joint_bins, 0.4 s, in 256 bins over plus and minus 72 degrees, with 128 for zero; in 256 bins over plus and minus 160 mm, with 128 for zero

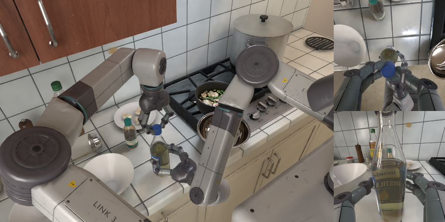R joints 115 -15 -132 112 -159 94 52, 499 77 1012, 97 21 -12, 21 -98 0, 57, tips 0 -37 145, 12 38 147, -12 38 147. L joints 120 29 -108 88 -68 86 -43, 511 76 1147, 0 0 -100, -13 -99 0, 21, tips 0 19 144, 12 -18 146, -12 -20 146. Torso joints 305. Camera -12 345 1724, 65 -38 -66, -54 -84 -5

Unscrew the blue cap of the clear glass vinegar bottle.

128 128 128 128 128 128 128 85 128 128 128 128 128 128 128 128 128 134 127 120 128 134 124 205 12 128 128 128 128 128 128 128 128 128 128
